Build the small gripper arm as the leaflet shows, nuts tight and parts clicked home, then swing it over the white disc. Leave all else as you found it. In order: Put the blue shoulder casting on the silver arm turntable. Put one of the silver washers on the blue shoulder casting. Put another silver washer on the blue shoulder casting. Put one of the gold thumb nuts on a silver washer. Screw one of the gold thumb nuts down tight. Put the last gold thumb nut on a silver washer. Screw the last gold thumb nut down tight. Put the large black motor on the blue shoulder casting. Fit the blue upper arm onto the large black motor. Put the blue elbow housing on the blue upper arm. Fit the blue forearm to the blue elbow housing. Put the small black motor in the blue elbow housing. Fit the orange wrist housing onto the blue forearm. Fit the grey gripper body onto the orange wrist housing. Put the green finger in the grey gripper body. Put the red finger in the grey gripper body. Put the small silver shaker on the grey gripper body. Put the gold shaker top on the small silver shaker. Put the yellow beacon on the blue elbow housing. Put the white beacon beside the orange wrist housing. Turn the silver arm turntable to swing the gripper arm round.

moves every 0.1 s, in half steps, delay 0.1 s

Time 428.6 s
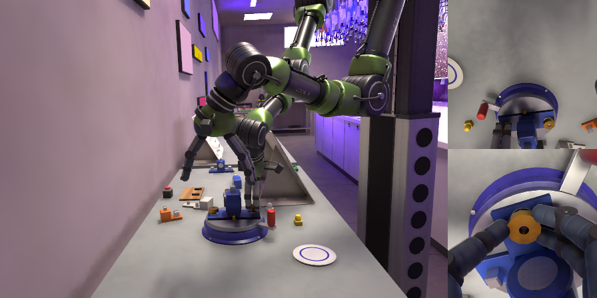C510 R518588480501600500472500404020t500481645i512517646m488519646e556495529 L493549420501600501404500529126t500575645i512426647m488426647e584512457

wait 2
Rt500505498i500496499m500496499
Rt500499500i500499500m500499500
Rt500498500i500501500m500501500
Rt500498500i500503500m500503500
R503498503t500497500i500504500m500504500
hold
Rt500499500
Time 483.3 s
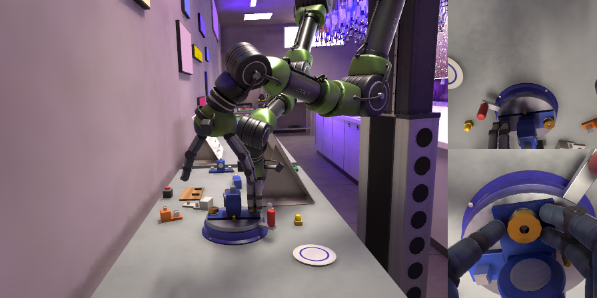C510 R518588480502600500494500400030t500476645i512523646m488523647e558497531 L493549420501600501404500529126t500575645i512426647m488426647e584512457

R501498504501450502500
R501498504501450502500
R501498502501450502500
R501498504500450500500
R501498502498450501500
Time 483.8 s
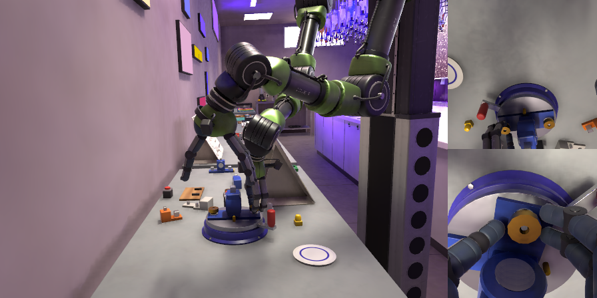C510 R518588480501600501533500406031t500476646i512523646m488523647e564502535 L494549420501600501404500529126t500575645i512426647m488426647e584512457

R501500504498458501500
hold
hold
R501498502
hold
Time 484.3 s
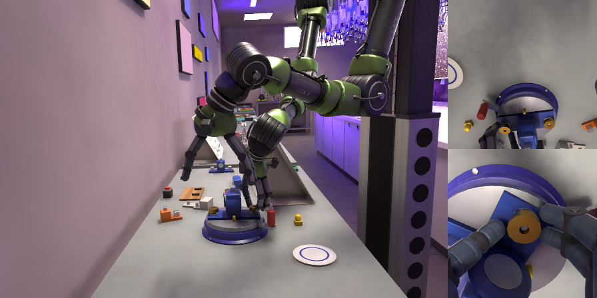C510 R518588480501600501553500415031t500476646i512523646m488523647e566505538 L494549420501600501404500529126t500575645i512426647m488426647e584511457

hold
Rt500505500i500496501m500494500
hold
Rt500505500i500496500m500494499
Ri500494500m500499499
R503498503500508500500t500500499i500494500
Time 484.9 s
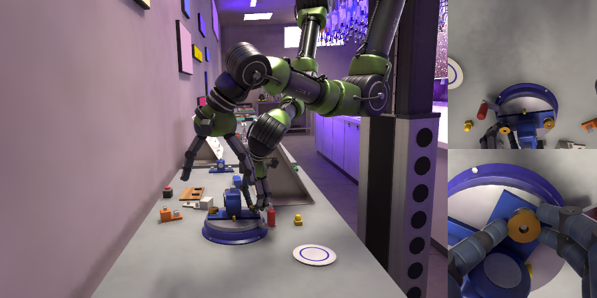C510 R518588480501600501553500415023t500479646i512520647m488520647e566505538 L494549420501600501404500529126t500575645i512426647m488426647e584512457

R503500503500524500500
R503498503500538500500t500504499i500499499m500495499
R501498504500546500500t500509498i500497498m500492498
R501496504500548500500t500511497i500495497m500490497
R501496504500550500500t500508498i500495498m500492498
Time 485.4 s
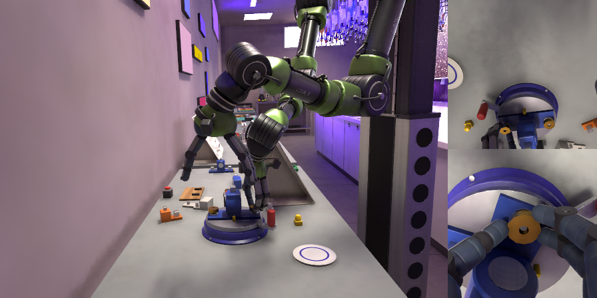C510 R519588480501600500538500407021t500480645i512517647m488520647e564503536 L494549420501600501404500529126t500575645i512426647m488426647e584512457

R503496503500550500500
R503496503500550500500
R503496503500550500500
R501496504500550500500
R501496502500550500500
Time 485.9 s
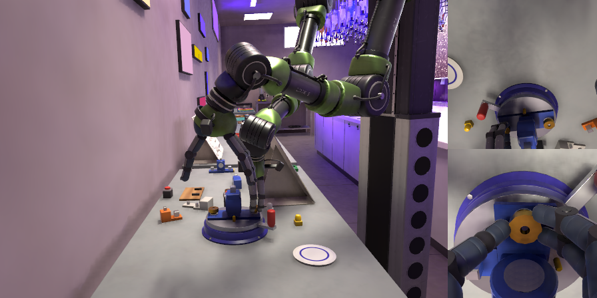C510 R519588480501600500503500400020t500481645i512517646m488520647e560499532 L493549420501600501404500529126t500575645i512426647m488426647e584512457

R501496502500550500500t500508497m500491497
R501496502500542500500i500494498m500490497
Rt500510496i500493497
R501496502499512498500m500489496
hold
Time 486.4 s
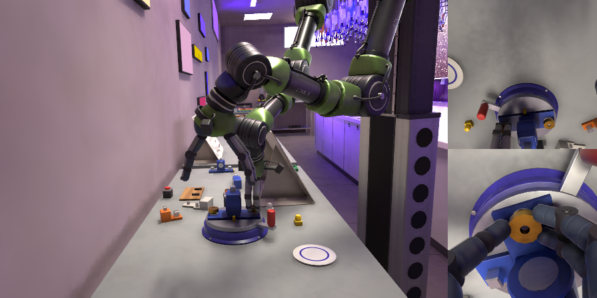C510 R519588480501600500472500404020t500481645i512517646m488520647e556496530 L494549420501600501404500529126t500575645i512426647m488426647e584512457

hold
R501496504
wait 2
Rt500508498i500495499m500492498
Rt500503499i500498499m500497499
Rt500499500i500501500m500501500
Rt500498500i500502500m500502500
Rt500497500i500503500m500503500
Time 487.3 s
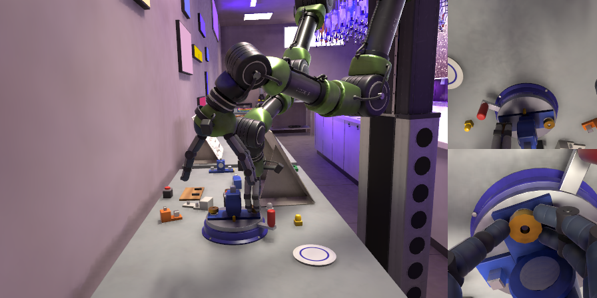C510 R519588480502600500471500404024t500479645i512519647m488522647e556495530 L494549420501600501404500529126t500575645i512426647m488426647e584512457

Rt500497500i500503500m500503500
hold
Ri500502500
hold
Rt500499500
Ri500501500m500500499
Rt500499500i500501500
R501498502500498500500
R501498502500484500500
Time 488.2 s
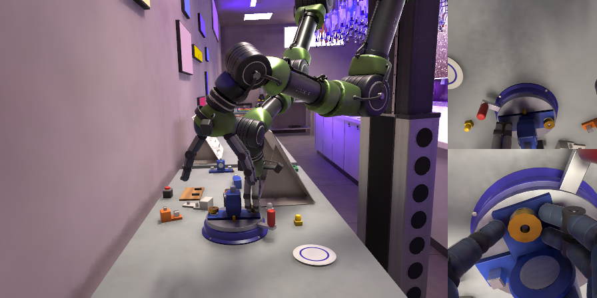C510 R519587480502600500471500404031t500476645i512523647m488524646e556495530 L493549420501600501404500529126t500575645i512426647m488426647e584512457

R501498502500468500500
R503498503501458502500
R503498503501452502500
R504498505500450500500
R501498504500450500500
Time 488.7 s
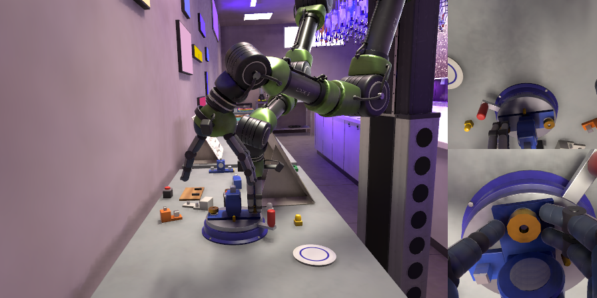C510 R519587480501600500494500400031t500476645i512523647m488524646e558497530 L493549420501600501404500529126t500575645i512426647m488426647e584512457

R501498504500450500500
R501500504500450500500
R501500502498450501500
R501500502499450502500
R501498502499450502500
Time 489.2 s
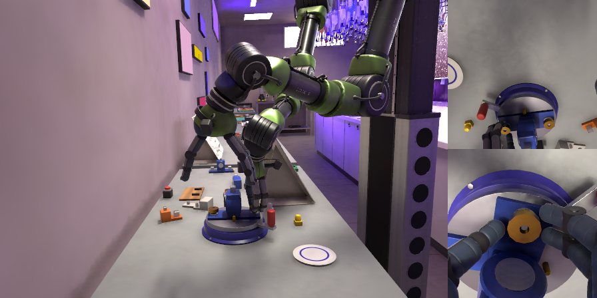C510 R518588480502600500530500405031t500476645i512523647m488524646e562501534 L493549420501600501404500529126t500575645i512426647m488426647e584512457

R502498501501454502500
R502498501500466500500
hold
hold
hold
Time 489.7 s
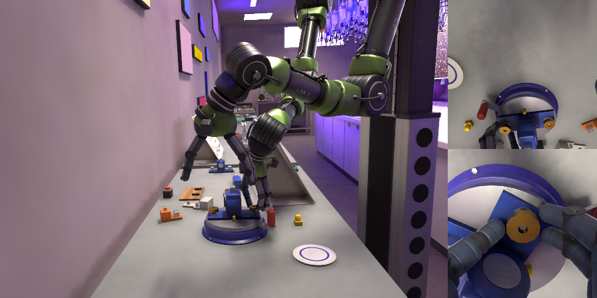C510 R518588480501600501553500415031t500476645i512523647m488524646e566504538 L494549420501600501404500529126t500575645i512426647m488426647e584511457

hold
Rt500504500i500496500m500496500
Rt500505500i500495500
Rt500505500i500495500m500496500
Rt500501500i500495500m500496500
Rt500499500i500495500m500496500
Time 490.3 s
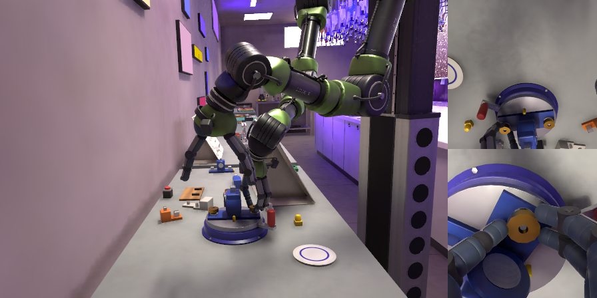C510 R518588480501600501553500415023t500479646i512518647m488520646e566504538 L493549420501600501404500529126t500575645i512426647m488426647e584512457

Ri500495500m500501500
Rt500506498i500498499m500498499
Rt500511497i500496498m500496499
R501500504500502500500m500495499
R501498504500516500500t500507498
R503498503500532500500t500507498i500495498m500495498
R503498503500544500500i500494498m500494498
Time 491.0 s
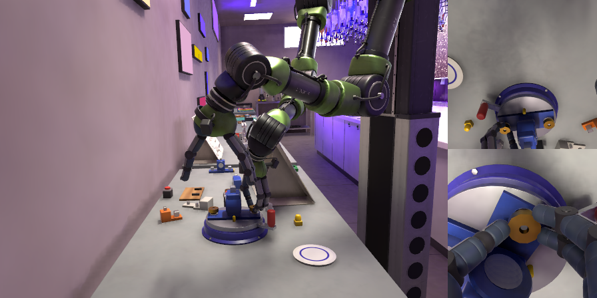C510 R518588480501600501547500412021t500481645i512517647m488520647e565504537 L493549420501600501404500529126t500575645i512426647m488426647e584512457

R503498503500548500500
R503498503500550500500t500508497
R503498503500550500500
R503498503500550500500m500494498
R501498502500550500500i500494498
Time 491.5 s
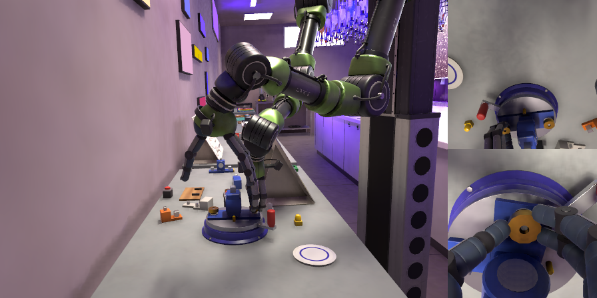C510 R518588480501600500517500401020t500481645i512517646m488519646e562501533 L493549420501600501404500529126t500575645i512426647m488426647e584512457

R503498503500550500500m500493498
R502498501500550500500i500493498
R503498503500550500500t500509497
R502498501500546500500
R502498501500534500500
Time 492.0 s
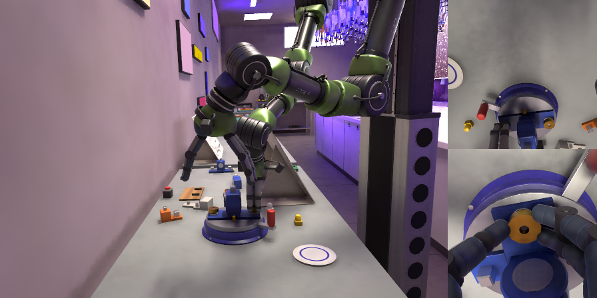C510 R519588480501600500479500402020t500481645i512517646m488519646e557496530 L493549420501600501404500529126t500575645i512426647m488426647e584512457

hold
Ri500493497m500492498
Rt500510497
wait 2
Rt500505499i500496499m500496499
Rt500500499i500500501m500500501
Rt500499500i500502500m500502500
Rt500498500i500503500m500503500
Rt500497500i500504500m500504500
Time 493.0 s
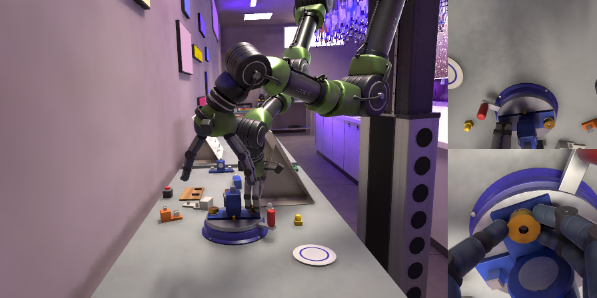C510 R519588480501600500471500404023t500479645i512518647m488520647e556495529 L494549420501600501404500529126t500575645i512426647m488426647e584512457

R501498504i500503500m500503500
Ri500503500m500501500
Ri500503500
Rt500499500
hold
R503498503500492500500
R503498503500476500500
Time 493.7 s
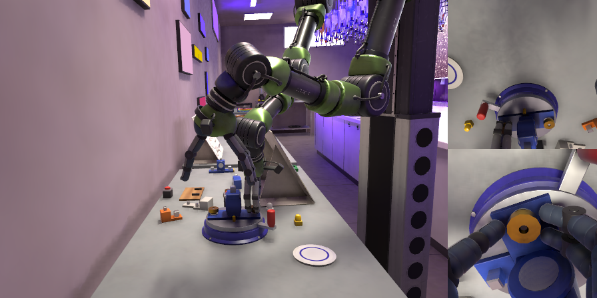C510 R519588480501600500471500404031t500476645i512523647m488523647e556495529 L493549420501600501404500529126t500575645i512426647m488426647e584512457

R503498503500462500500
R501498504500454500500
R501498504500452500500
R501498504500450500500
R501496502500450500500
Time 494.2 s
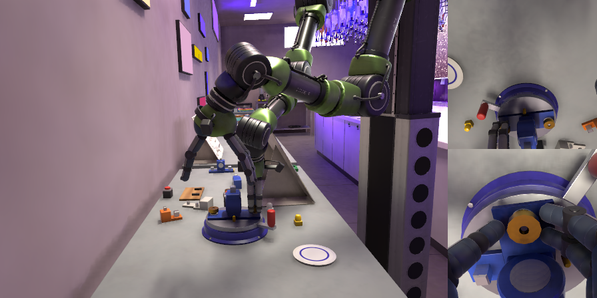C510 R519588480502600500494500400031t500476645i512523647m488523647e558497530 L494549420501600501404500529126t500575645i512426647m488426647e584512457

R501498502500450500500
R501498502501450502500
R501498504501450502500
R501498504499450502500
R501496504498450501500
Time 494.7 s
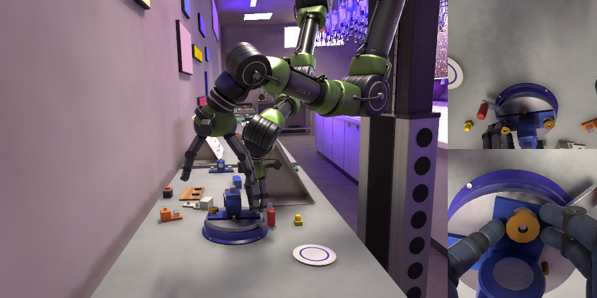C510 R518588480501600501533501406031t500476645i512523647m488523647e564502535 L493549420501600501404500529126t500575645i512426647m488426647e584512457

R502498501500458500500
hold
R501498502
hold
hold
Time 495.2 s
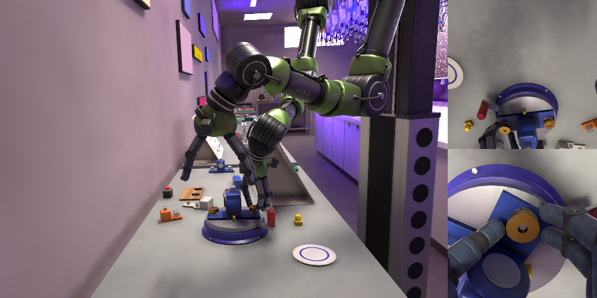C510 R518587480501600501553500415031t500476645i512523647m488523647e566504538 L494549420501600501404500529126t500575645i512426647m488426647e584511457

hold
Rt500504500i500496500m500496500
Ri500495500m500495500
Rt500504500i500495500m500495500
Rt500504500i500495500m500495500
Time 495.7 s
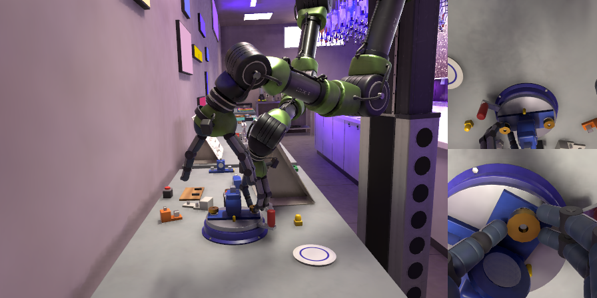C510 R518587480501600501553500415025t500479645i512520647m488520647e566504538 L494549420501600501404500529126t500575645i512426647m488426647e584512457

R502498501498502501500t500499500i500495500m500500499
R501500502498516501500t500499500i500495500
R501500502500530500500t500504499i500498499m500496499
R501498502500542500500t500509497i500497498m500493498
R501498504500548500500t500508498m500494499
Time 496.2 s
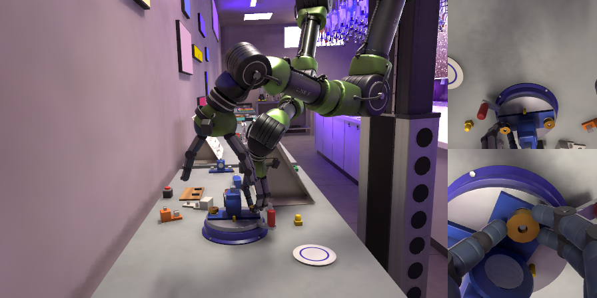C510 R518588480501600501541500409021t500479645i512517647m488519646e564503536 L494549420501600501404500529126t500575645i512426647m488426647e584511457

R501498502500550500500t500508498i500496499m500494499
R501498502500550500500i500495498m500493498
R501498502500550500500t500509497i500494498
R501500502500550500500t500510497i500493498m500492498
R501500502500550500500t500511496m500492497
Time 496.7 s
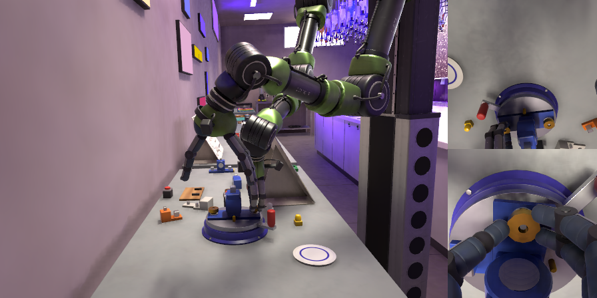C510 R518588480501600500511500401020t500480645i512516646m488518646e561499532 L494549420501600501404500529126t500575645i512426647m488426647e584511457

R501500502500550500500
R501500502500550500500
R502500501500548500500
R502500501500536500500
hold
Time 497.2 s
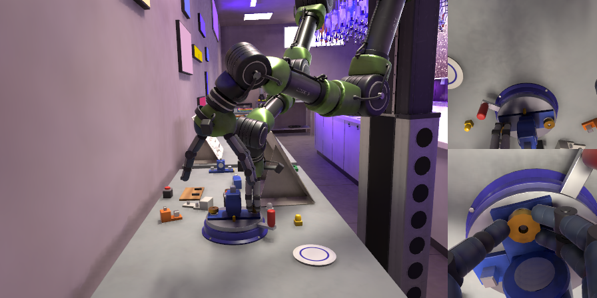C510 R518588480501600500474500403020t500480645i512516646m488518646e556495529 L494549420501600501404500529126t500575645i512426647m488426647e584511457

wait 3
Rt500508497i500495498m500494498
Rt500503499i500498499m500498499
Rt500499500i500501500m500501500
Rt500498500i500502500m500502500
Rt500497500i500504500m500504500
hold
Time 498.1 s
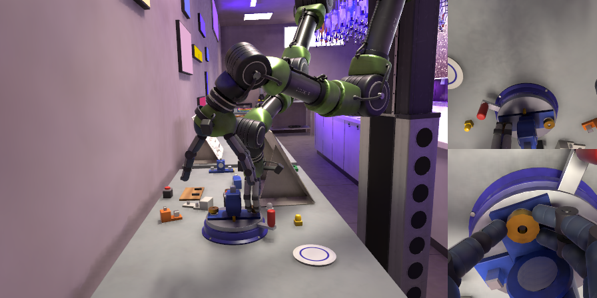C510 R518588479501600500471500404025t500477645i512518646m488520646e555494528 L493549420501600501404500529126t500575645i512426647m488426647e584512457

R501498504t500498500i500503500
Rt500499500i500504500
Rm500501500
hold
R503498503500498500500
R503498503500484500500
R503498503500468500500
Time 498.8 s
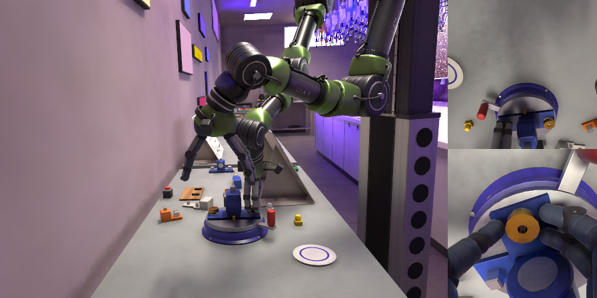C510 R518588480501600500471501404030t500476645i512523646m488523646e555494528 L494549420501600501404500529126t500575645i512426647m488426647e584512457

R503498503498456501500
R503496503498452501500
R503496503500450500500
R502496506500450500500
R501498504500450500500
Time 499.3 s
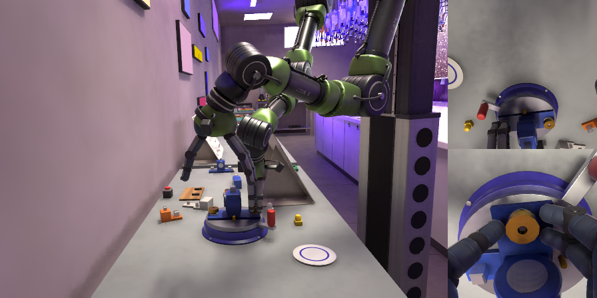C510 R519588480502600500502500400030t500476645i512523646m488523646e560498531 L494549420501600501404500529126t500575645i512426647m488426647e584512457

R501498504500450500500
R501498502501450502500
R501498502501452502500
R501498504501452502500
R501498504500454500500
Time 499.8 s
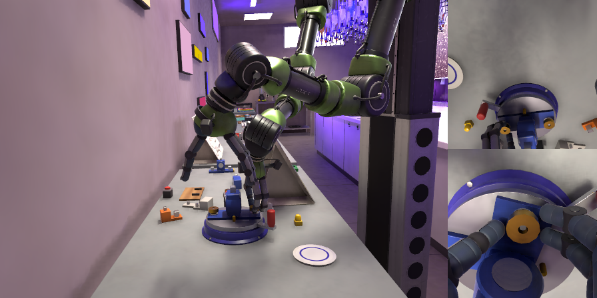C510 R518588480501600501536500407030t500476645i512523646m488523646e564502535 L493549420501600501404500529126t500575645i512426647m488426647e584512457

R501498504500466500500
hold
hold
R501498502498498501500
hold
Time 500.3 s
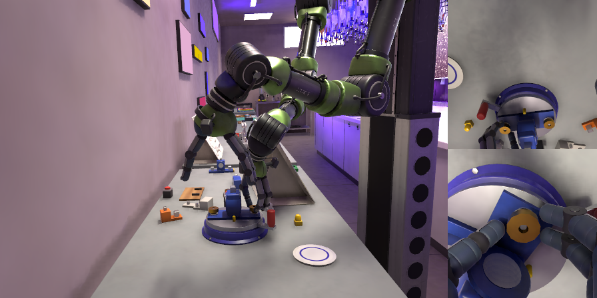C510 R518588480501600501553500415030t500476645i512523646m488523646e566504537 L494549420501600501404500529126t500575645i512426647m488426647e584511457

hold
hold
Rt500504500i500496500m500496500
hold
Rt500504500
Rt500504500i500496500m500496500
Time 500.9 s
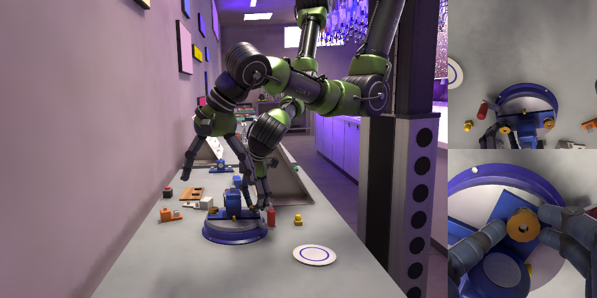C510 R518587480501600501553500415024t500479645i512520646m488520646e566504538 L494549420501600501404500529126t500575645i512426647m488426647e584512457

Rt500499500i500496500m500501500
hold
R503500503500508500500t500502499i500501500m500499500
R501500504500524500500t500507498i500497499m500495499
R501500504500538500500t500508498
R501498502500546500500t500505499
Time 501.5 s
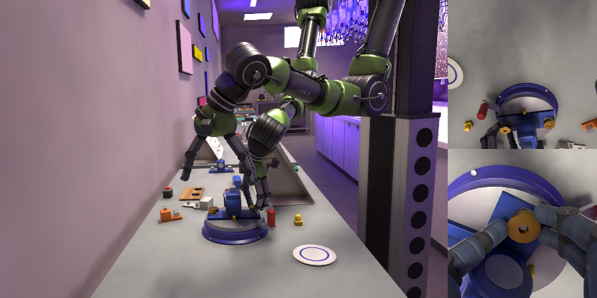C510 R518588480501600501547500412022t500480645i512518646m488520646e565504537 L494549420501600501404500529126t500575645i512426647m488426647e584512457

R503498503500548500500t500505499m500495499
R503498503500550500500t500506498i500496498m500494498
R503498503500550500500t500507498i500495499
R503498503500550500500
R503498503500550500500
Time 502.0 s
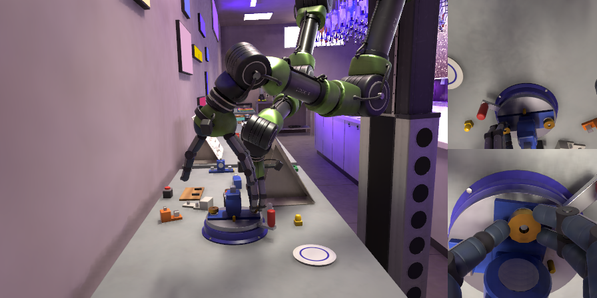C510 R518588480501600500514500401021t500481645i512517646m488519646e561500533 L493549420501600501404500529126t500575645i512426647m488426647e584512457

R503498503500550500500t500507498i500495498m500494498
R501498502500550500500
R501498502500550500500
R501498502500542500500
hold
